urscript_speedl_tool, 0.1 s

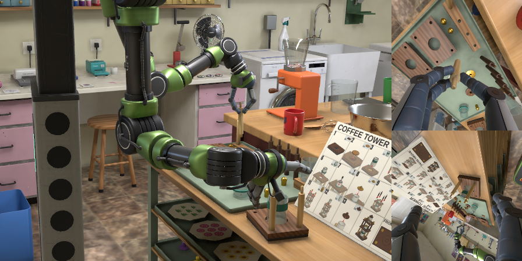R 213 499 1282, 39 62 68, -84 55 -3, 126, tips 0 -75 146, 12 74 147, -12 74 147. L 182 511 2092, 0 100 1, 96 0 -27, 5, tips 0 12 144, 12 -13 147, -12 -7 145. Base. Camera 725, 1 27 96, 100 -2 0

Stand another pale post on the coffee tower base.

speedl(in_tool([0.000, 0.000, 0.000, 0.00, 0.00, 0.00]), a=5) # right
rq_move(0) # right
set_thumb([0.000, 0.000, 0.000]) # right
set_index([0.000, 0.000, 0.000]) # right
set_middle([0.000, 0.000, 0.000]) # right
speedl(in_tool([-0.192, 0.099, 0.001, -0.08, 0.02, 0.42]), a=5) # left
rq_move(255) # left
set_thumb([0.000, 0.000, 0.000]) # left
set_index([0.000, 0.000, 0.000]) # left
set_middle([0.000, 0.000, 0.000]) # left
set_base([0.000, 0.000, 0.00])
